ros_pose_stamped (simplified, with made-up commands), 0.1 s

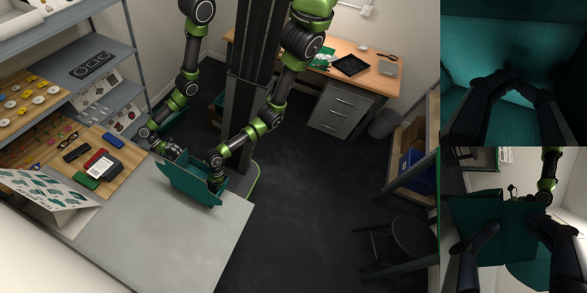R 393 -145 901, 3 99 11, -11 -10 99, 45, tips 0 -33 146, 12 30 146, -12 30 146. L 441 59 817, 16 -29 -94, 7 96 -28, 0, tips 0 -4 141, 12 -1 142, -12 0 145. Base. Camera 959 331 1979, -55 -24 -80, -48 88 6
right_pose: {position: {x: 0.3933, y: -0.1447, z: 0.9014}, orientation: {x: -0.027, y: 0.667, z: 0.743, w: 0.052}}
right_gripper: {position: 0.0454}
right_thumb: {thumb_x: 0.0000, thumb_y: -0.0325, thumb_z: 0.1455}
right_index: {index_x: 0.0115, index_y: 0.0299, index_z: 0.1465}
right_middle: {middle_x: -0.0115, middle_y: 0.0300, middle_z: 0.1462}
left_pose: {position: {x: 0.4410, y: 0.0589, z: 0.8170}, orientation: {x: 0.025, y: 0.986, z: -0.145, w: 0.083}}
left_gripper: {position: 0.0000}
left_thumb: {thumb_x: 0.0000, thumb_y: -0.0037, thumb_z: 0.1406}
left_index: {index_x: 0.0115, index_y: -0.0005, index_z: 0.1418}
left_middle: {middle_x: -0.0115, middle_y: -0.0003, middle_z: 0.1449}
base: {forward: 0.0000, left: 0.0000, turn_left: 0.000}

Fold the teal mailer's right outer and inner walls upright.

right_pose: {position: {x: 0.4027, y: -0.1417, z: 0.8999}, orientation: {x: -0.027, y: 0.705, z: 0.706, w: 0.056}}
right_gripper: {position: 0.0478}
right_thumb: {thumb_x: 0.0000, thumb_y: -0.0333, thumb_z: 0.1454}
right_index: {index_x: 0.0115, index_y: 0.0314, index_z: 0.1465}
right_middle: {middle_x: -0.0115, middle_y: 0.0315, middle_z: 0.1462}
left_pose: {position: {x: 0.4386, y: 0.0613, z: 0.8047}, orientation: {x: 0.026, y: 0.986, z: -0.142, w: 0.083}}
left_thumb: {thumb_x: 0.0000, thumb_y: -0.0182, thumb_z: 0.1311}
left_index: {index_x: 0.0115, index_y: 0.0145, index_z: 0.1361}
left_middle: {middle_x: -0.0115, middle_y: 0.0155, middle_z: 0.1361}
base: {forward: 0.0001, left: 0.0000, turn_left: 0.000}
